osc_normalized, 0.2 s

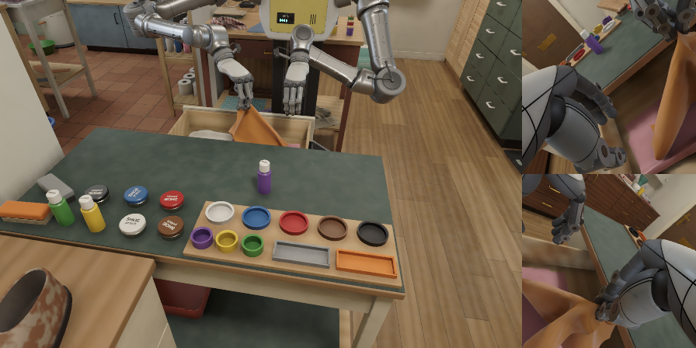R 543 -133 870, 19 11 -97, 64 74 21, 0, tips 17 42 136, 26 54 136, 10 56 137, -11 51 132. L 491 14 842, 18 5 -98, -98 7 -18, 40, tips 14 -23 135, 25 -79 136, 6 -79 136, -11 -80 131. Base. Camera 1506 62 1376, -77 -11 -63, -15 99 0

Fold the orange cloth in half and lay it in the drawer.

[0.018, 0.008, 0.085, 0.019, -0.009, -0.093, 1.00, 0.000, 0.000, 0.000, 0.000, 0.000, 0.000, 0.000, 0.000, 0.000, 0.000, 0.000, 0.000, 0.000, 0.000, 0.000, 0.000, 0.000, 0.000, 0.23, 0.000, 0.000, 0.000, 0.000, 0.000, 0.000, 0.000, 0.000, 0.000, 0.000, 0.000, 0.000, 0.000, 0.000, 0.000]
